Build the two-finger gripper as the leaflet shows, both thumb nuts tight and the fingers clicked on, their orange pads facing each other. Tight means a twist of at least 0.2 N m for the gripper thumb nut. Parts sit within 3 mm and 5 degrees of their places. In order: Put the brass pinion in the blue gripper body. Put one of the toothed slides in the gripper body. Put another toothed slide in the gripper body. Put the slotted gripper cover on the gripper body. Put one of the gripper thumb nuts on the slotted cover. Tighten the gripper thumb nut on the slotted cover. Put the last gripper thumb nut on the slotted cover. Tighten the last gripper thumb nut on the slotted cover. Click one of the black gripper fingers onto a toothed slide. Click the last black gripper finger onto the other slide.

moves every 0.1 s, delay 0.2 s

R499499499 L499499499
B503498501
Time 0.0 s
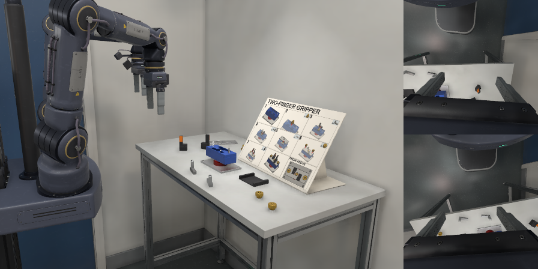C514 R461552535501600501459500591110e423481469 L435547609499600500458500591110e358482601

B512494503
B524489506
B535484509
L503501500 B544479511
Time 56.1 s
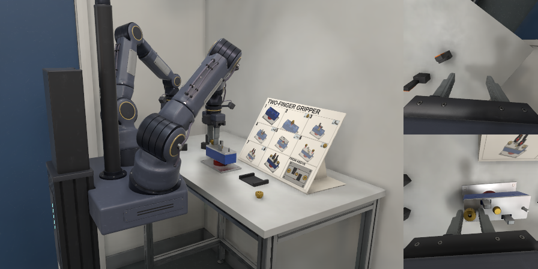C514 R512599604500600499571499429032e519508532 L464597662500600500415500553067e424489616

R501499499500443501468
R501500498500463500500
R500500499
hold
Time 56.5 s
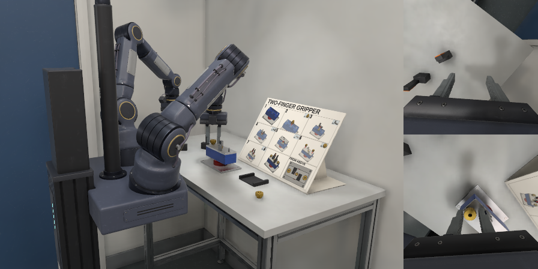C514 R511599604500600499600500496031e524513531 L464597662500600500415500553067e424489616

hold
hold
R500499499500504500500
R500499499500524500500
R500499499500547500500
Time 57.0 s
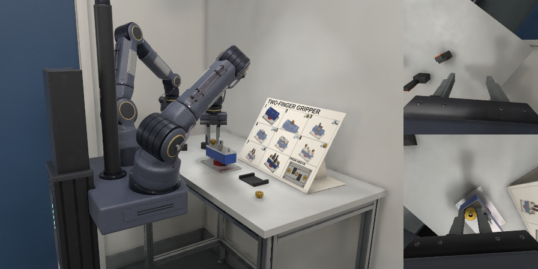C514 R511599604500600499600500498025e524513531 L464597662500600500415500553067e424489616

R501499499500559499500
R501499499500562499500
R501499499500562499500
R502499498500562499500
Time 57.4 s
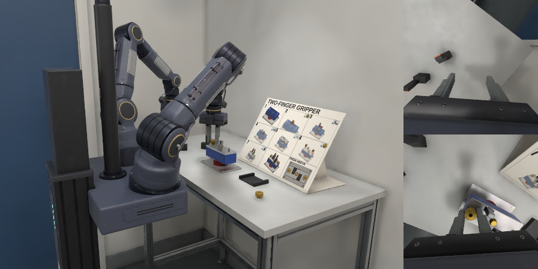C514 R511599604499600499578500438025e519509532 L464597662500600500415500553067e424489616

R502499498500563499500
R502499498500563499500
R502499498500563499500
R502499497499562499500
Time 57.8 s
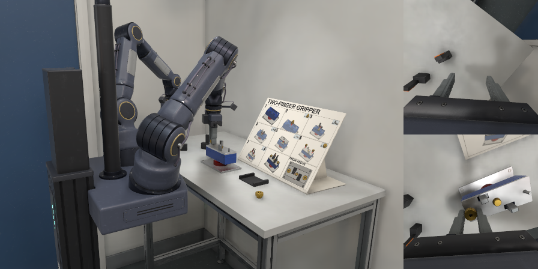C514 R512599604498600500501500400025e512504533 L464597662500600500415500553067e424489616

R502500497499563500500
R501500497499563500500
R501500496499563500500
R501499496499562500500
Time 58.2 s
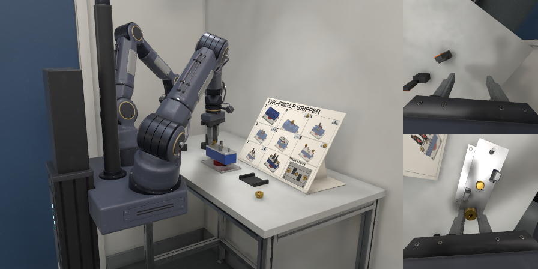C514 R513599604499600501424500435025e505502535 L464597662500600500415500553067e424489616

R501499496499562500500
R500499495499563500500
R500499496499562500500
R500499496499563500500e475499509
